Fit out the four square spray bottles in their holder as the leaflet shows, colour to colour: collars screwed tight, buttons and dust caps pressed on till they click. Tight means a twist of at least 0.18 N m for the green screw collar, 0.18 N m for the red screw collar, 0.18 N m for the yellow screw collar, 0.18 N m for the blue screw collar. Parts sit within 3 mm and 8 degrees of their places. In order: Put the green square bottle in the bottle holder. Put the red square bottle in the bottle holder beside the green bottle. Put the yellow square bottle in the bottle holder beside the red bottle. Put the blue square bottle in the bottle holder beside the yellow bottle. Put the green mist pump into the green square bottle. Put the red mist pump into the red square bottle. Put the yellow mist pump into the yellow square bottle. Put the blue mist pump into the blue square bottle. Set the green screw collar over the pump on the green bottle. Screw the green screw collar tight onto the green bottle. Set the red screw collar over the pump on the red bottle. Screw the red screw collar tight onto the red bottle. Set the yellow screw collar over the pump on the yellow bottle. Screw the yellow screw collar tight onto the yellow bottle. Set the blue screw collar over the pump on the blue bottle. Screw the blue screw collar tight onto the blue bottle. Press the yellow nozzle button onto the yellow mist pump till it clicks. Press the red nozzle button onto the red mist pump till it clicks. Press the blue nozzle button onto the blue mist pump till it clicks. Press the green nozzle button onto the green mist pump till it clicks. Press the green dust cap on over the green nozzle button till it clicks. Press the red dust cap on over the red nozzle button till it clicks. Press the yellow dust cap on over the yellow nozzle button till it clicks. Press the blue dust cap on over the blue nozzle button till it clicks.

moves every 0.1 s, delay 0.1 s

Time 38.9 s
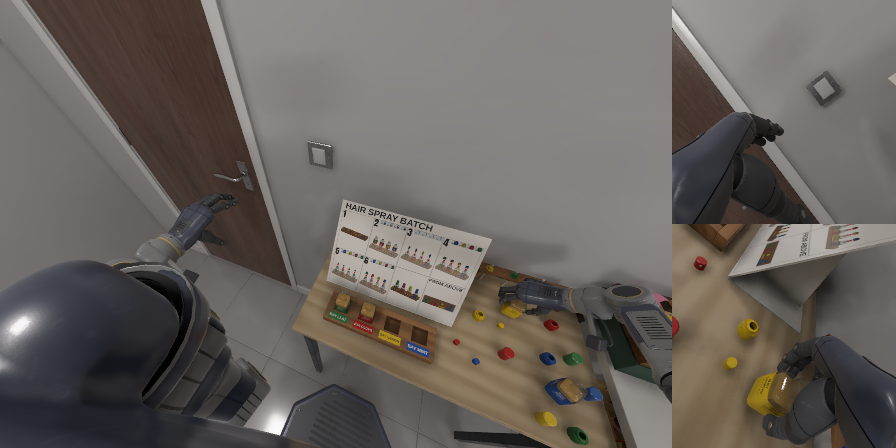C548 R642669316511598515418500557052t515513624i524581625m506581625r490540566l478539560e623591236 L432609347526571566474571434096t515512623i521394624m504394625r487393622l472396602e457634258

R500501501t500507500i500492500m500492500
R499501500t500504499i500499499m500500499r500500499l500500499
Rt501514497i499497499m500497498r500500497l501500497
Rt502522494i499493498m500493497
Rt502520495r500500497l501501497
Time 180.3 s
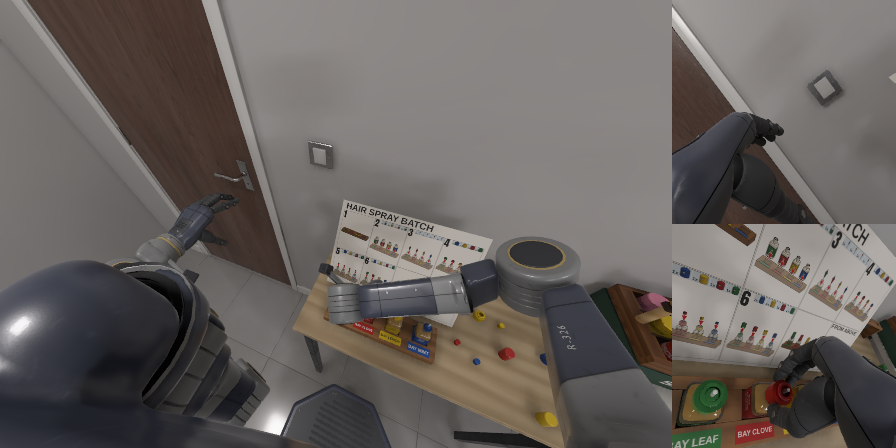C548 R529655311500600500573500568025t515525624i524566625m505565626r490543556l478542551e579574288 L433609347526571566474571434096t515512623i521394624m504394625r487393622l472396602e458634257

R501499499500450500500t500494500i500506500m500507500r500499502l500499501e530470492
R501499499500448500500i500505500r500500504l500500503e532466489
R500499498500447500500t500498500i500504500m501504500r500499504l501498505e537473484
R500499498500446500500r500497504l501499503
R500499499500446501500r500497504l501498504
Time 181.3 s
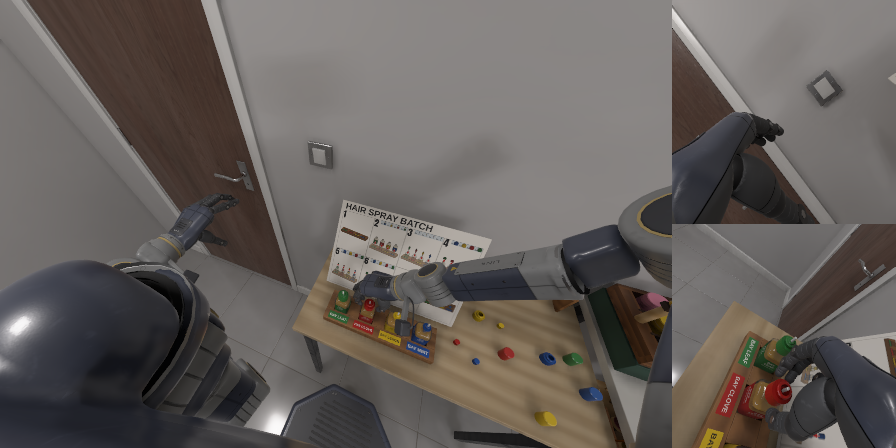C548 R528655311500600500409499541038t515520624i524573625m506573626r490540566l479539559e595543281 L432609347526571566474571434096t515512623i521394624m504394625r487393622l472396602e457634257

R501500498500446500500e497524507
R502500498500447500500e499537507
R502500499500448500500e493544509
R502500500500448499500e478535513
R501500500500451499500
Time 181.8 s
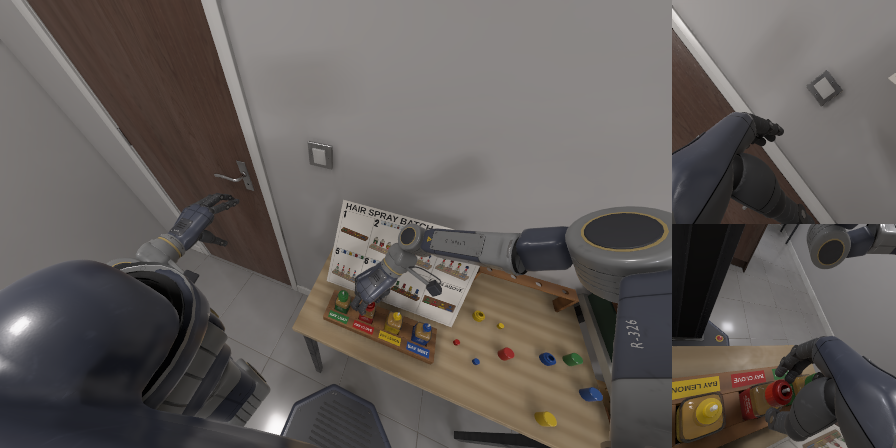C548 R528655311499600500417499444038t515520624i524573625m506573626r490540566l479539559e591556285 L432609347526571566474571434096t515512623i521394624m504394625r487393622l472396602e457634257

R498499500499470500500
R498499499500490500500
hold
R501500498500500500500
hold
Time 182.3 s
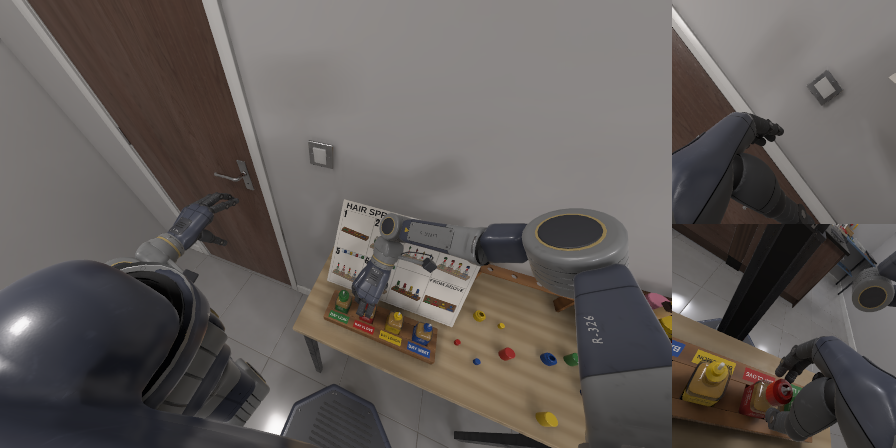C548 R529655311500600500443500418038t515520624i524573625m506573626r490540566l479539559e582560289 L433609347526571566474571434096t515512623i521394624m504394625r487393622l472396602e458634257

R499499499
hold
hold
hold
hold
hold
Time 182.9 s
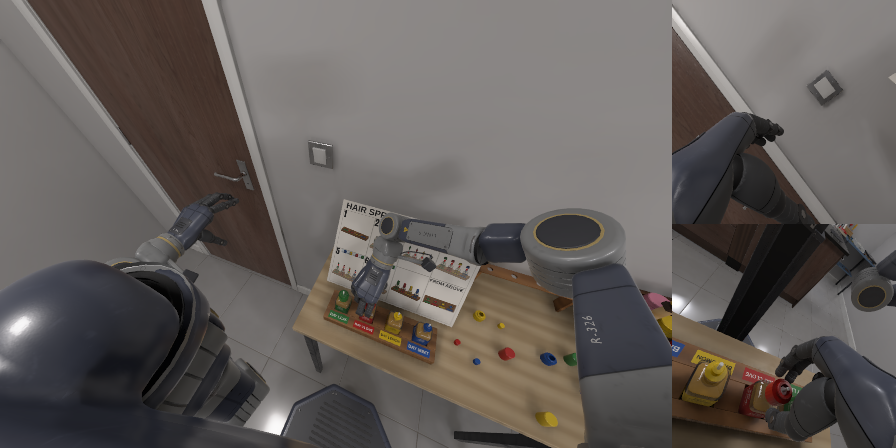C548 R529654311500600499443499418038t515520624i524573625m506573626r490540566l479539559e582560289 L433609347526571566474571434096t515512623i521394624m504394625r487393622l472396602e457634257

R500499499500502500500t500508500i500492500m500491500
R500499499500504500500t500512500i500488500m500487500e505503498
R500500498500504500500t500508500i500492500m500492500e507505497
R501500498500505500500t501504499i499499499m500499498r500500499e508507497
R502500499501507500500t501512496i498497498m499496496r500500497l501501498
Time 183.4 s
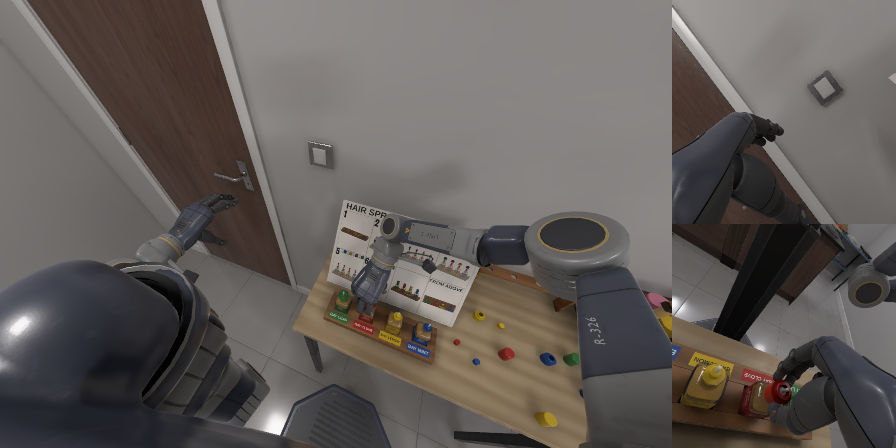C548 R528655311500600499439499420024t515526625i525565626m507566627r490540566l479539559e584562288 L433609347526571566474571434096t515512623i521394624m504394625r487393622l472396602e458634257

R501500499501511500500t502519493i498493497m499492495
R500500499500528500500t503518494m500491496r500500497l501500497
R499500499500545500500t502515496i499491498m500491498r500500497l500500498
R500499498500553500500t502512497i499493498m500492498r500500497l500500498
R500499498501555501500r500500497l500500498
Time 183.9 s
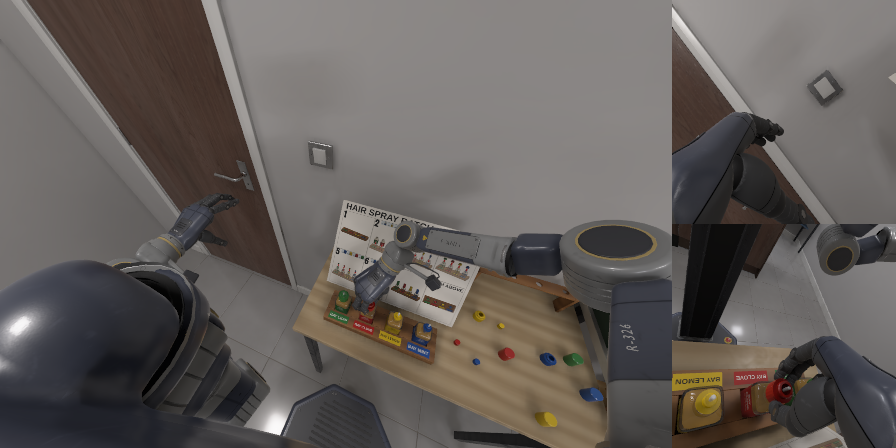C548 R528655311500600499412500453022t515529623i524566625m506566625r490540562l479539556e595560283 L433609347526571566474571434096t515512623i521394624m504394625r487393622l472396602e458634257

R500500499501555501500t502516496i499492498m500492497r500500497l500501498
R499500499500553500500t502518495i499492498m500491497l500501498
R499500499500543500500t503519494i499491498r500501498l500501498
R499500500501533500500l500501498
R499499500501528500500r500501498l500501498e477484509
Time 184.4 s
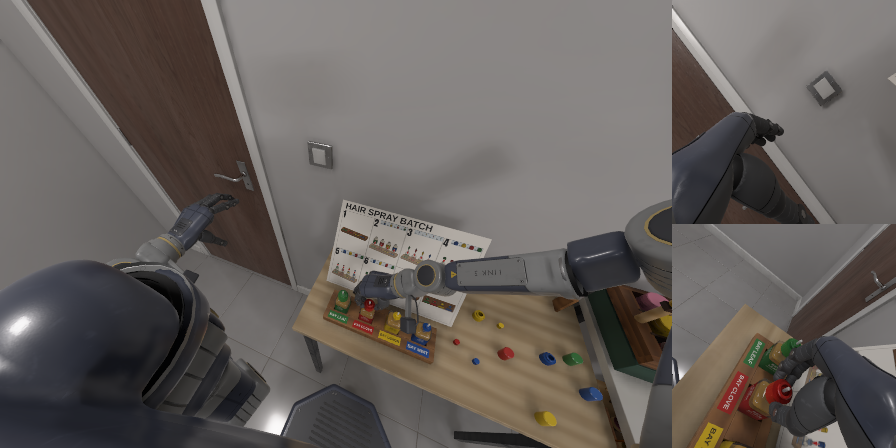C548 R528655311500600499411500546022t514528624i524565625m506566625r490540558l478541553e597545280 L432609347526571566474571434096t515512623i521394624m504394625r487393622l472396602e457634257

R499499500501529500500
R499500500501538500500e487505508
R499500501501549500500m499490496r499502499e500525507
R500501499500554500500e506546506
R500501498500554499500e500556507
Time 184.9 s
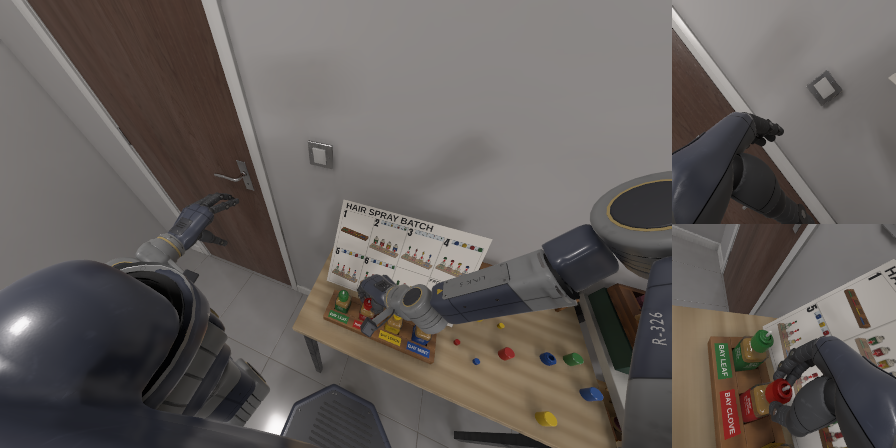C548 R528655311499600501462499593021t514529623i524565625m506566625r490542556l478542551e590544284 L433609347526571566474571434096t515512623i521394624m504394625r487393622l472396602e457634257

R500501498499554499500
R499501499500555500500
R498500500500555500500e468539508
R499500499500551499500
R499500499500532499500
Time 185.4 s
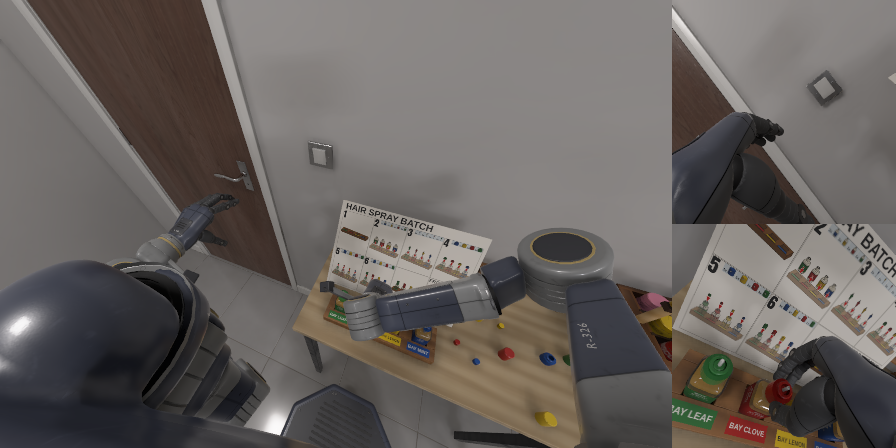C548 R528655310500600500560500580021t514529624i524565625m506565625r490543556l478542551e582570288 L433609347526571566474571434096t515512623i521394624m504394625r487393622l472396602e458634257

hold
Rt503515496i498492498m500493498
Rt503512497i498493498m500494498
R500500499
hold
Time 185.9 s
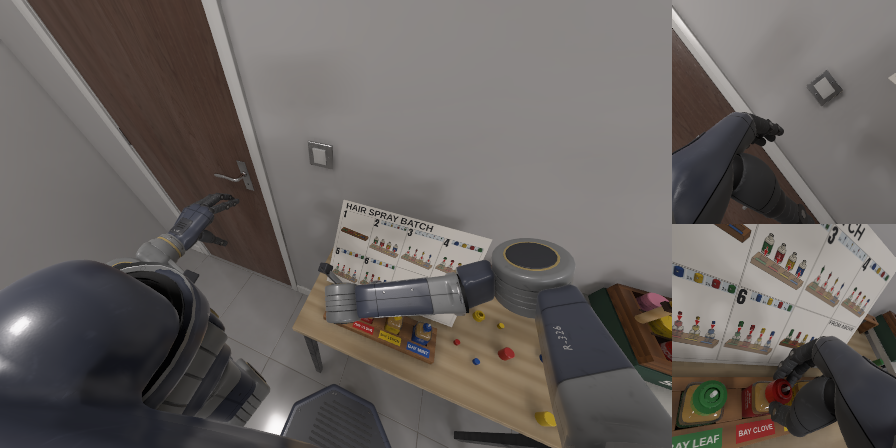C548 R528655310501600500580500560022t514529624i524565625m506565625r490543556l478542551e577575288 L433609347526571566474571434096t515512623i521394624m504394625r487393622l472396602e458634257

R500501500
hold
Rt503514496
Rt503516496i499492498m501493498
Rt503518494i499491497m501492497
Rt503519494
R500500499
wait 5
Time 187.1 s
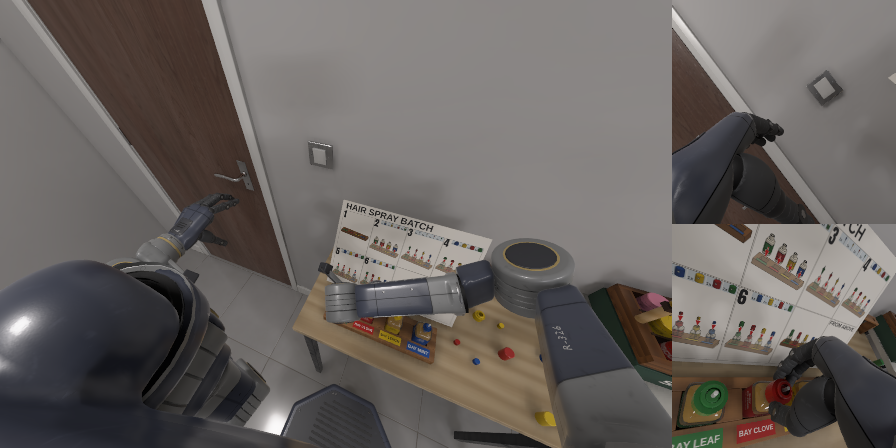C548 R528655311501600500580500560021t514529624i524565625m506565625r490543556l478542551e577575288 L433609347526571566474571434096t515512623i521394624m504394625r487393622l472396602e458634257

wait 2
R500500499500504500500t502513496i498493498m500494498
R500501499t501504499i500498499m500498499
R501501499500488500500t500499500i500501500m500501500
R501501500501469501500t501498500i500502500m500502500e519483498
R502501500501456501500t500497500i500503500m500504500
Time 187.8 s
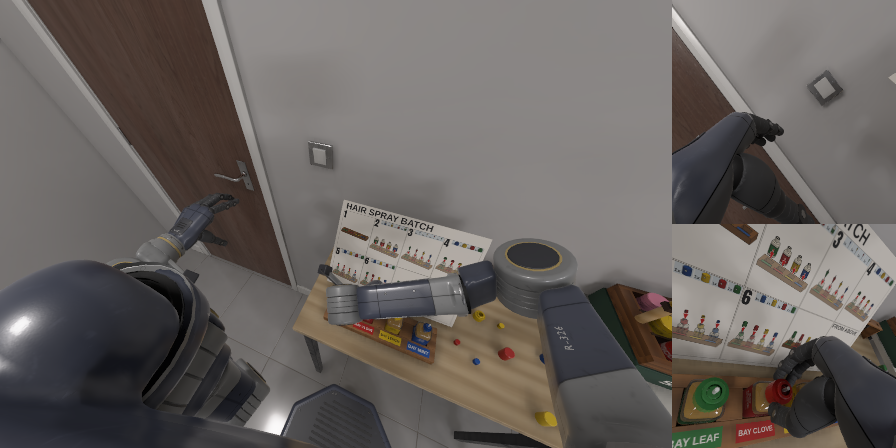C548 R528656311500600500573500568025t514527624i524566625m506566625r490543556l478542551e578575288 L433609347526571566474571434096t515512623i521394624m504394625r487393622l472396602e458634257

R502500499500449500500t500496500i500505500m500505500e532470492
R501499498500447500500t500495500i500505500m500505500r500499502l500500503e532466489
R501499498500447500500r500498506l500499504
R500499498500447500500r500499505l501498506
R501499498500446500500i499501500r501497504l501499503
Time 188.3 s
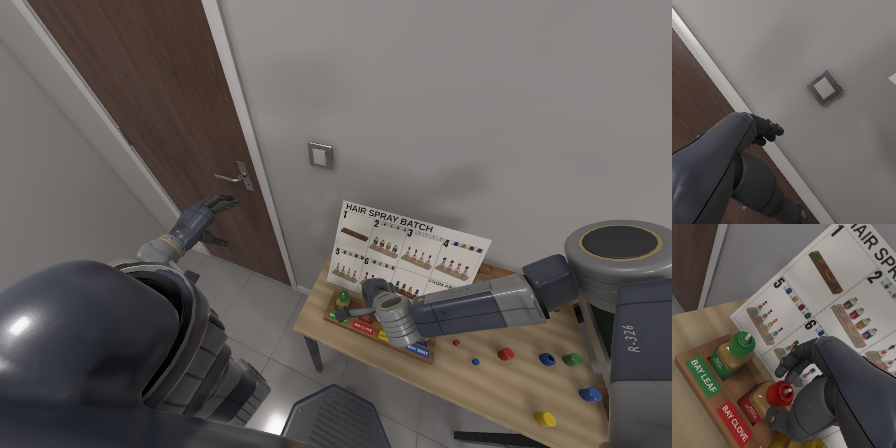C548 R528657311500600500486500599037t515521624i524572625m506573625r490541560l478541554e594560284 L433610347526571566474571434096t515512623i521394624m504394625r487393622l472396602e458634257

R501498499500446501500r500498503l500500502e508465491
R501498500500447501500r500499503l500500502
R501498500500447501500
R501498500500447501500i500500501
R500498500500447501500r500501501e488506508
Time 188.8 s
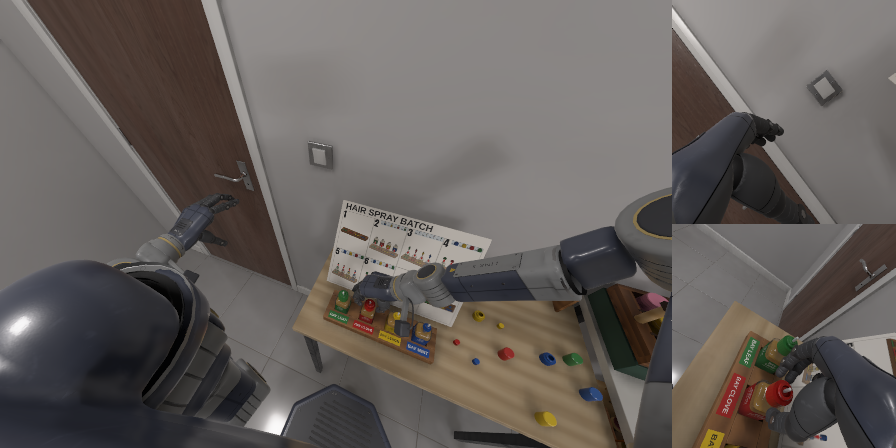C548 R528656311500600500409500541038t515520624i523573625m506573625r490539564l478540558e596544281 L433609347526571566474571434096t515512623i521394624m504394625r487393622l472396602e458634257

R500499499500447500500r500501501l501499501e494523508
R501501499500447500500r500501501e496536508
R501500500500447500500r500500501e491541509
R501500500500448499500e479539512 Le500500500
R501501500500452499500
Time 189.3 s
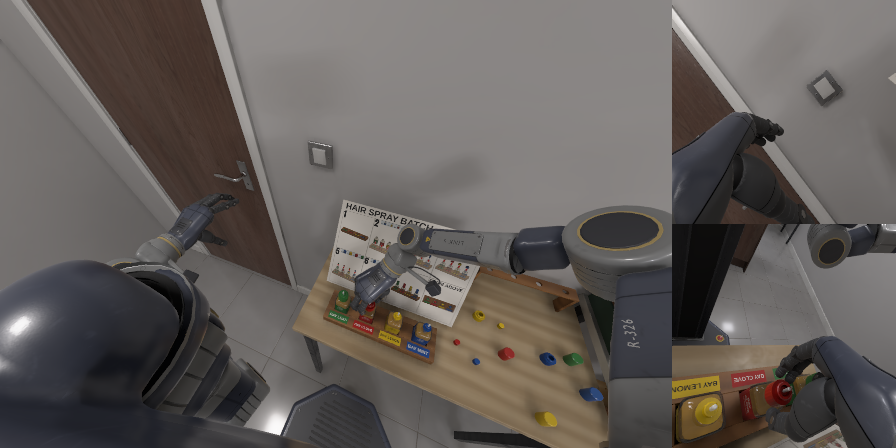C548 R528656311499600500417499444038t515520624i523573626m506573625r490540566l479539560e591556285 L432609347526571566474571434096t515512623i521394624m504394625r487393622l472396602e457634257

R500500500500470500500
R499499499500489500500
hold
hold
hold
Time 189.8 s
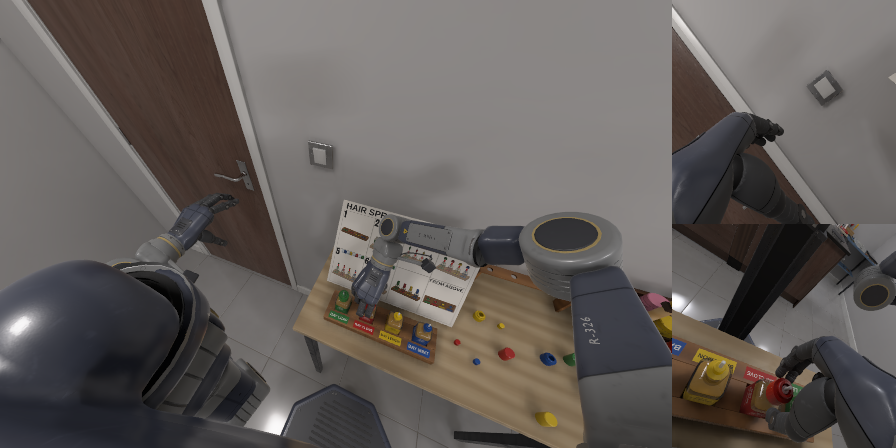C548 R529656311500600500443500418038t515520624i523573626m506573625r490540566l479539560e582562289 L433609347526571566474571434096t515512623i521394624m504394625r487393622l472396602e458634257

hold
R499499500500502500500t500507501i500490500m500492501
R499499500500504500500t500511501i500488500m500489501
R500499499500505500500t500511500i500493499m500490500
R501499499500505500500t501501499m500497499
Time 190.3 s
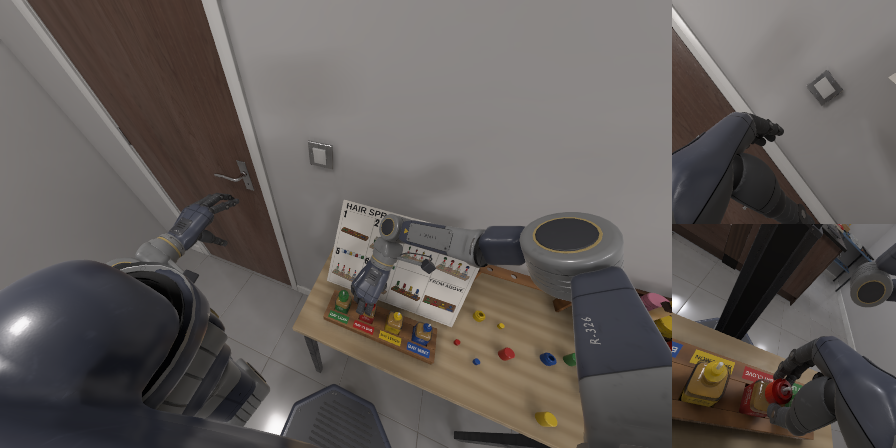C548 R528656311500600499440499420025t514526625i524566626m507566626r490540566l479539560e582562288 L433609347526571566474571434096t515512623i521394624m504394625r487393622l472396602e458634257

R501500499500506500500t502509497i499493498m500496497r500500499l500500499
R501500499500511500500t502516495i499490497m499493496r500500497l500500497
R500499498501529500500t503517496i499491498l501500497
R500499498501546500500r500500497
R501499498501553501500t503517496i498490498m500493498r500500497l501501498
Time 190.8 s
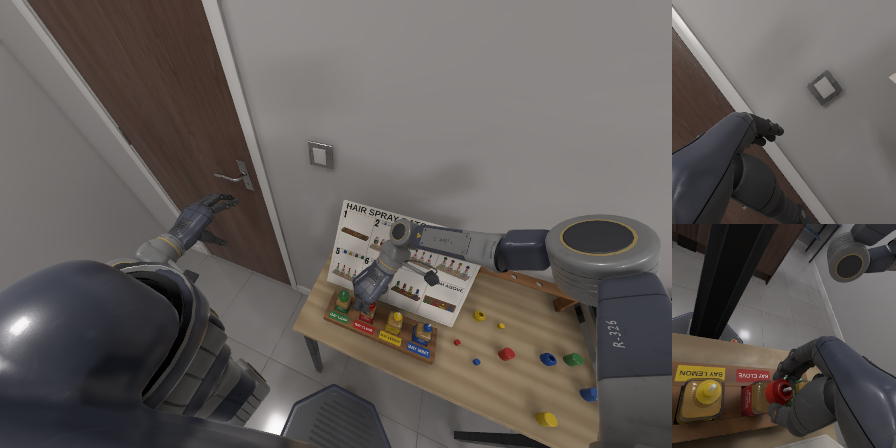C548 R528656311501600500416500445022t514527624i524565626m506564625r490540563l479539557e589560286 L433609347526571566474571434096t515512623i521394624m504394625r487393622l472396602e458634257

R501499498501555501500t503518495i498488497m500492498l500500498
R500499498500555501500t504520494i498487496m500491497r500500497l500500498
R499499498500554500500t504521493l500500498
R499499499500549500500m500491496r500501497l500501498
R498499499501543501500l500501498
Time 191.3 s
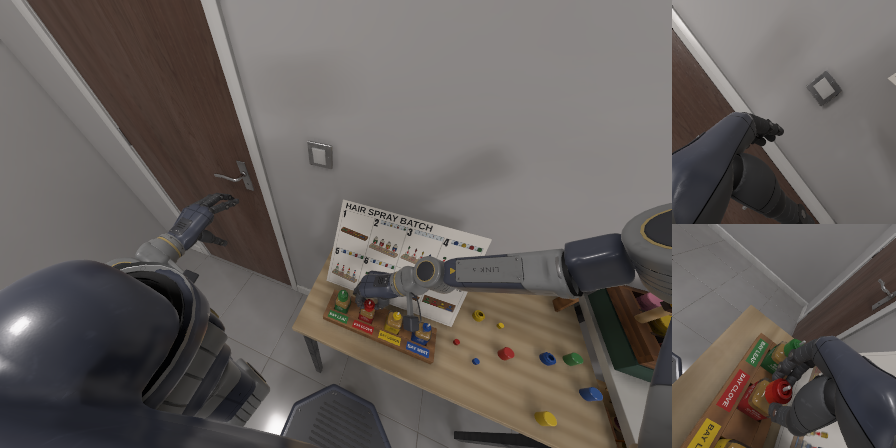C548 R528656311500600499409500543021t514528624i525564626m506564625r490540559l479540554e599548279 L432609347526571566474571434096t515512623i521394624m504394625r487393622l472396602e457634257

R498499499501543500500e473487512
R499499500501548500500r500501499l500501499e480504511
R501500499500552499500e495527508
R500500498500552499500e506549505
R500500497500552499500t506521493i497487495r499501499l500501499e502560504
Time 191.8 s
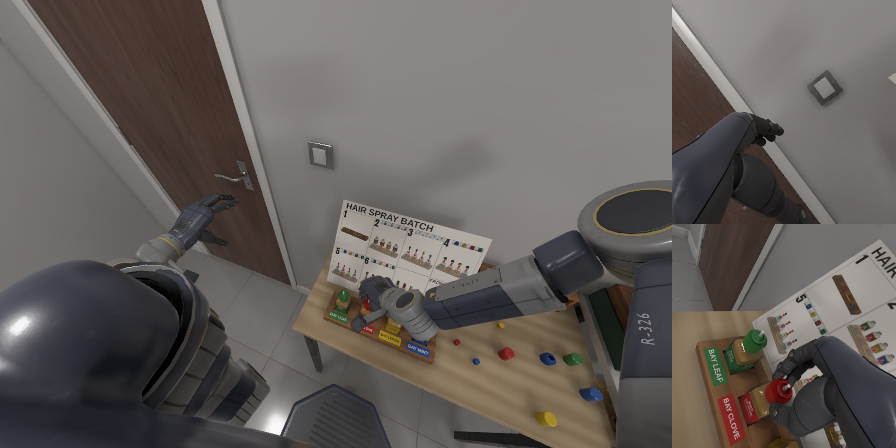C548 R528656311499600501478499598021t513528624i525564626m506564625r490541557l478541552e589546285 L433609347526571566474571434096t515512623i521394624m504394625r487393622l472396602e458634257

R499500498500554499500
R498500498499555500500
R498500498500554500500e468537507
R498500498500547499500
R498499498500527499500
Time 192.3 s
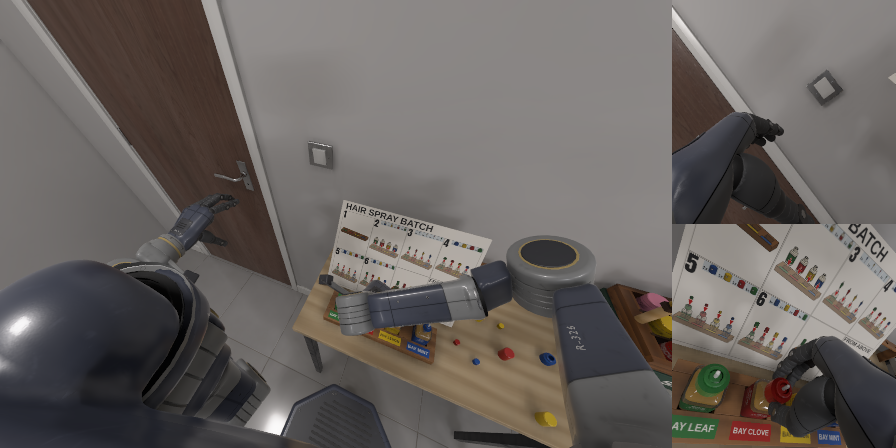C548 R528656310500600501571499571021t515528624i525565626m506564625r490542556l478542551e582573287 L433609347526571566474571434096t515512623i521394624m504394625r487393622l472396602e458634257

R499499498500509500500
Rt504516496i497487496m500494498r500501499
Rt504514497i497488497m500495499
hold
Rm500496498
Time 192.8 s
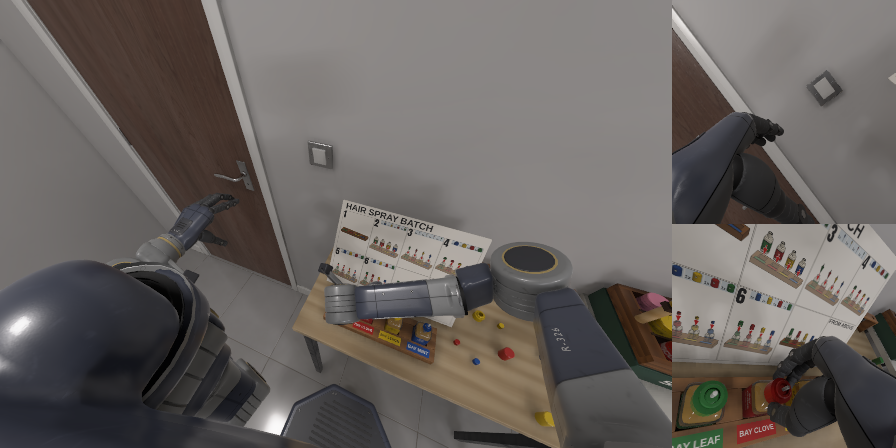C548 R528656310501600501581499559022t515527624i524565626m506563625r490543556l478542551e577577288 L433609347526571566474571434096t515512623i521394624m504394625r487393622l472396602e457634257

R499499500
hold
hold
R500498498500504500500t502514496i498490497m500496499
Rt501506499i499495499m500498500
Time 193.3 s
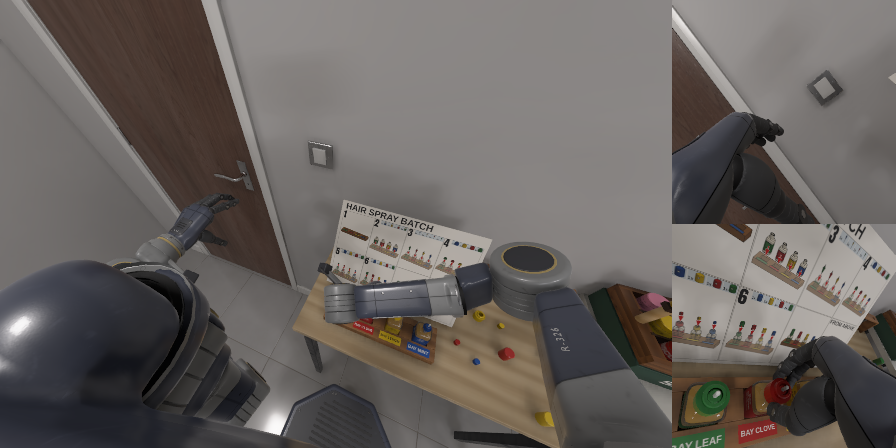C548 R528656310500600500581499559022t515527625i524565626m506563625r490543556l478542551e577577288 L433609347526571566474571434096t515512623i521394624m504394625r487393622l472396602e458634257

R500499499500488500500t500499500i500501500m500501500e508492500
R501499500500468501500t501498500i500502500m500502500e518480499
R502499500500456501500t500497500i500503500m500503500
R501499499500452500500t500497500i500504500m500504500e531471493
R501500498500450500500t500494500i500508500m500507500r500499502l500499501e530469490
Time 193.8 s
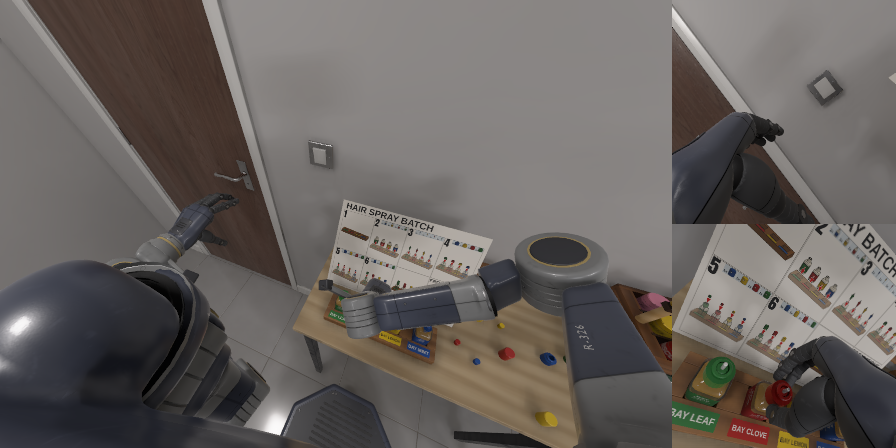C548 R528655311500600500545500589028t516524625i524568626m506566625r490543556l478542551e584571287 L433609347526571566474571434096t515512623i521394624m504394625r487393622l472396602e458634257

R501500498500450500500t500496500i500505499m500506500r500498506l501498505
R501500498500450501500t500498500r500499504l500499503e535477481
R501499499500450501500r500498504l501498505
R501499499500450501500i499500500m500501500r500499505l501499504
R501499500500449501500
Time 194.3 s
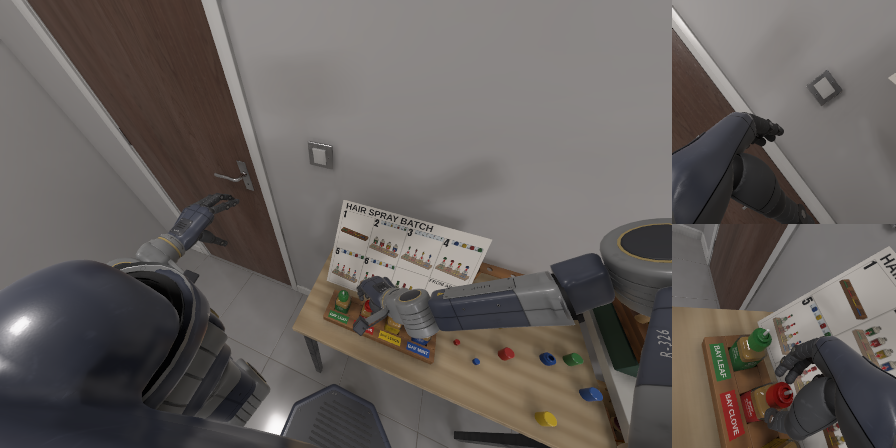C548 R528656311500600500453500588039t515520625i524574625m506573625r490540561l478539556e599556280 L432609347526571566474571434096t515512623i521394624m504394625r487393622l472396602e457634257

R500498501500449501500r500501503l500500502
R500498501500450501500e478479509
R499499500500450501500r500500501l500500501
R500500499500450500500e491514508
R500500500500450500500e499529506
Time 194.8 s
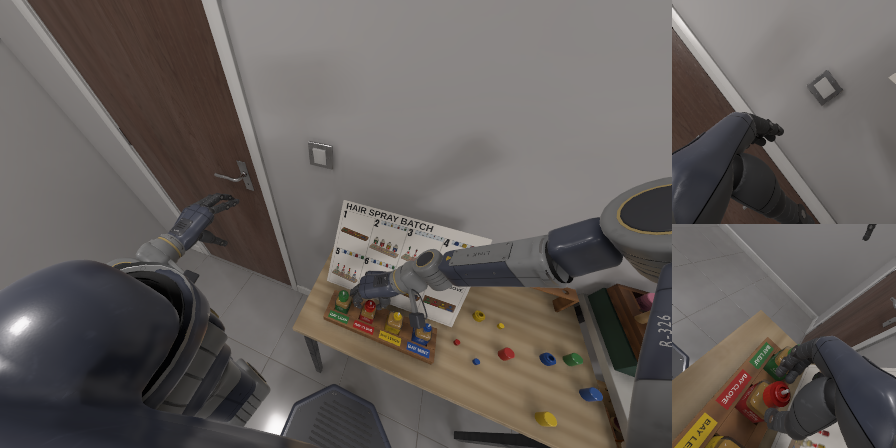C548 R528656311499600500401499511039t515520625i523574625m506573625r490540566l479539559e592543282 L433609347526571566474571434096t515512623i521394624m504394625r487393622l472396602e458634257

R502500500500450500500e496539508
R502500500500450500500e489540509
R501500499500451499500
R499499499499450499500e465525514 Le499500500
R498498499499453500500
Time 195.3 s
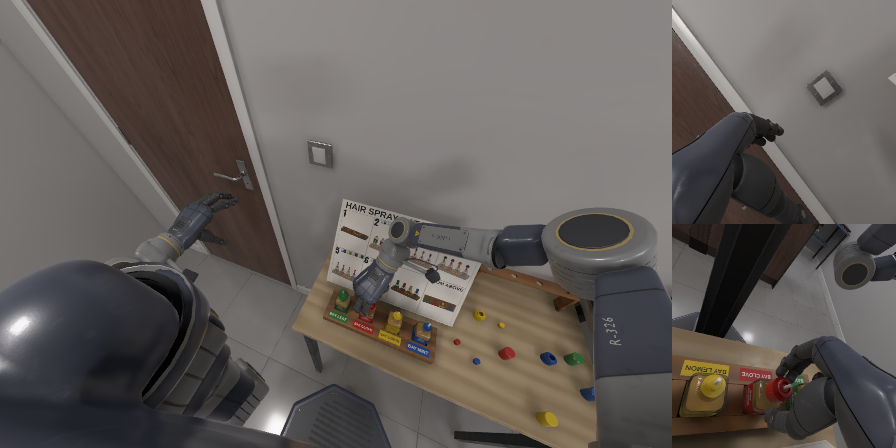C548 R529655311500600500433500426039t515520625i523574625m506573625r490540566l479539559e586558287 L432608347526571566474571434096t515512623i521394624m504394625r487393622l472396602e457634257

R499500499499471500500
R499500499500490500500
hold
hold
hold
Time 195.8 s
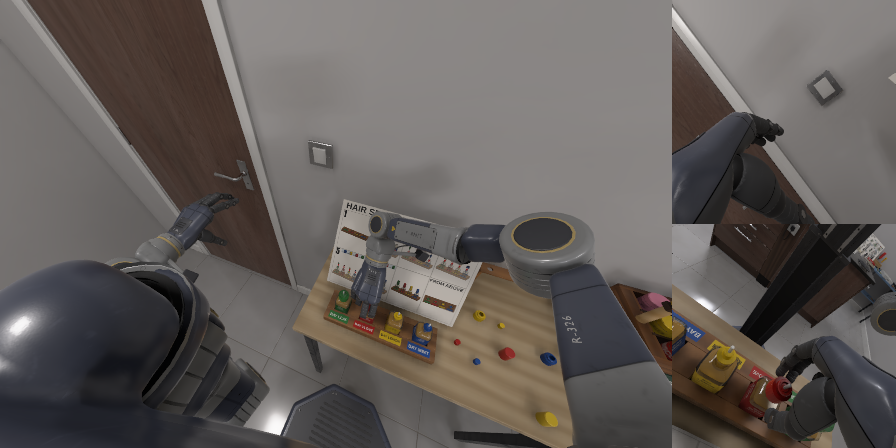C548 R529655311500600499464499407039t515520625i523574625m506573625r490540566l479539559e576564290 L433609347526571566474571434096t515512623i521394624m504394625r487393622l472396602e457634257

hold
R499499498500502500500t500509500i500492500m500492500
R499500498500504500500t500513500i500488500m500488500
R501500498500505500500t500506500i500494500m500495500
R501499498500505500500t500504498i500500499m500501499r500500499
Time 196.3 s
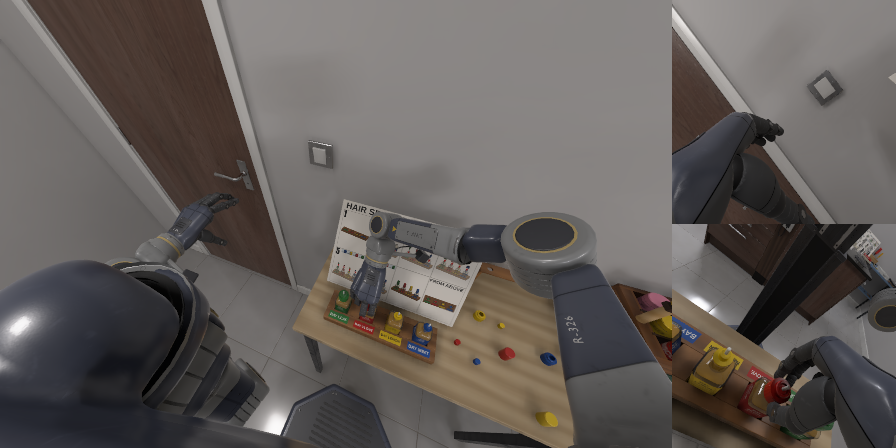C548 R528655311500600499460499408024t515527625i524567626m506565626r490540566l479539559e577563290 L433609347526571566474571434096t515512623i521394624m504394625r487393622l472396602e457634257

R501500499501506500500t501512496i499496498m500498498r500500497l500500498
R500500499501511500500t502519493i499492497m500493496l501500497
R500500498500528500500t502517495i499491498r500500497
R500500498500545501500t503518495i498488497m500490497r500500497l501501498
R501499498500552501500i498488497r500500497l501500498
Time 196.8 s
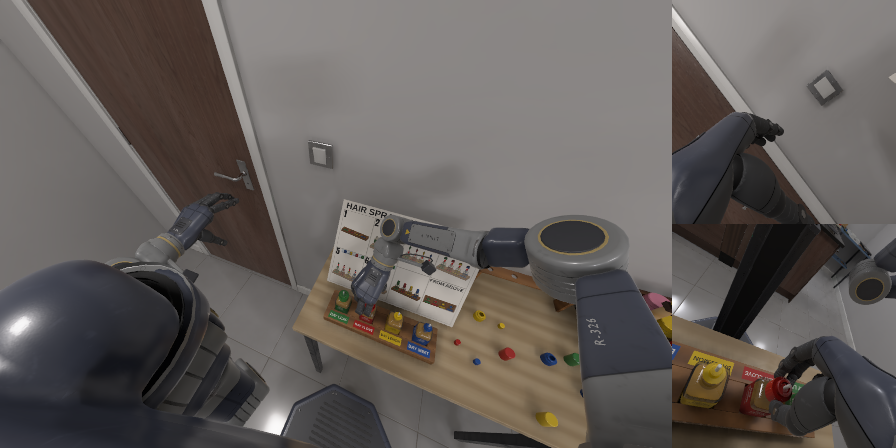C548 R529656311501600499432500427022t515530623i524567625m506566624r490540562l479539557e584563288 L433609346526571566474571434096t515512623i521394624m504394625r487393622l472396602e458634257

R501499498500554500500m499492497r500500497l500500498
R500500499500554500500i499490497r500500497l500500498
R499500499501553500500
R498500499501553500500t504520494m500493498r500501498l500501498
R498500499500552501500
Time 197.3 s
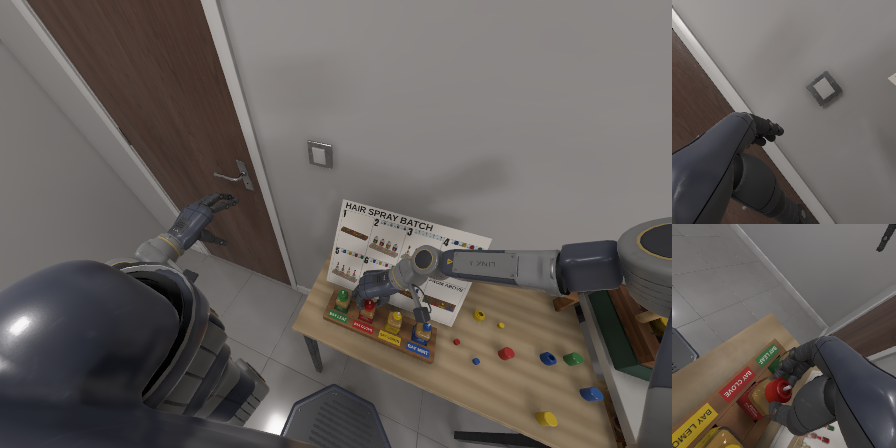C548 R528656311500600499402500520021t514529624i524566625m505565624r490540558l479540553e601553279 L432609347526571566474571434096t515512623i521394624m504394625r487393622l472396602e457634257

R498500499501543501500
R498500500501533500500r500501499l500501499e475484511
R499500500501528499500e484496508
R499501499500530499500
R498500500501539500500t505519494i498490497r499501499e494518507
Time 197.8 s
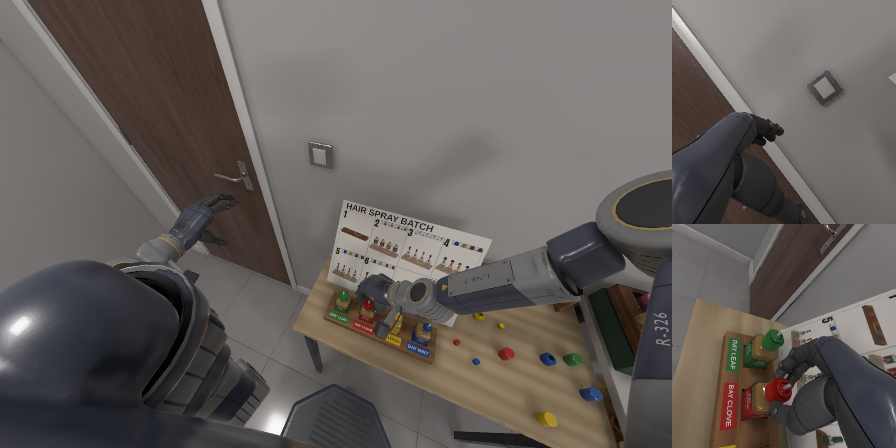C548 R528656311499600500440500580021t514529624i524566625m506565625r490541557l478542552e590541283 L433609347526571566474571434096t515512623i521394624m504394625r487393622l472396602e458634257

R498500500501548500500e509543504
R500500499500552499500e511562503
R500500499500553499500
R499501499500554500500
R498501500500554500500e468540508
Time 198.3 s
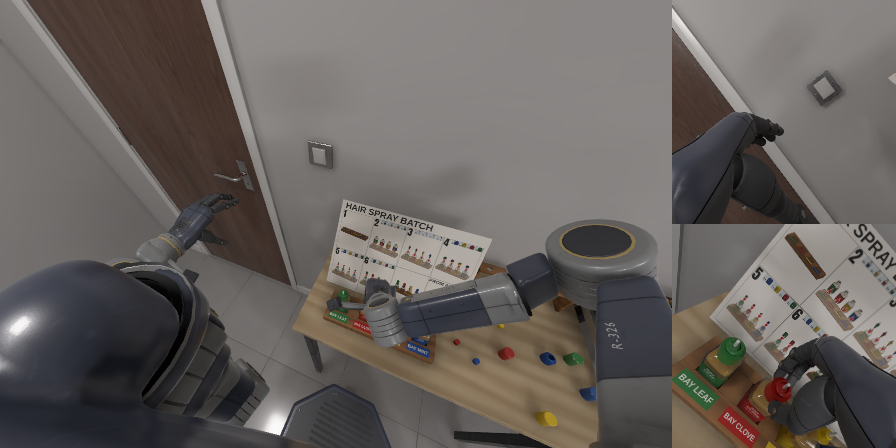C548 R528656311499600500528500596021t515529624i524567625m506565625r490542556l478542551e589562286 L432609347526571566474571434096t515512623i521394624m504394625r487393622l472396602e457634257

R498500499500554499500e465532507
R498500499500549499500e467520506
R498501499500529500500
R498500499500509500500
hold
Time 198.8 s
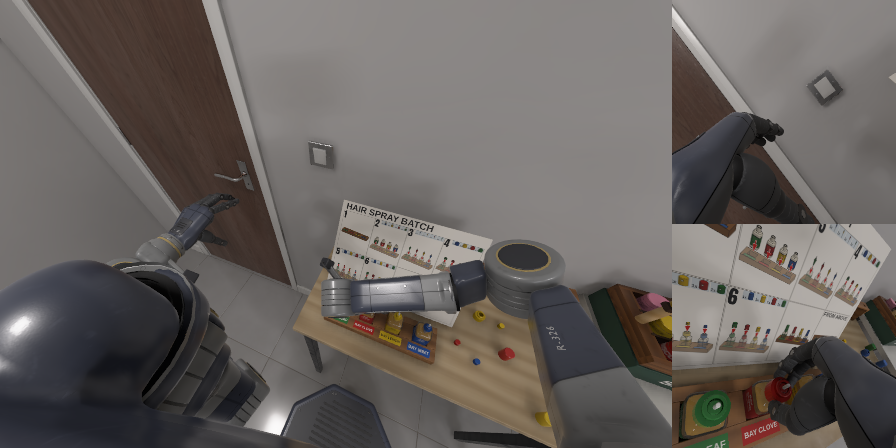C548 R528656311500600500587500549021t515529624i524567625m506565624r490542556l478542551e575577288 L433609347526571566474571434096t515512623i521394624m504394625r487393622l472396602e458634257

R500500499
hold
hold
R500500500i497488497r500501500l500500499
hold
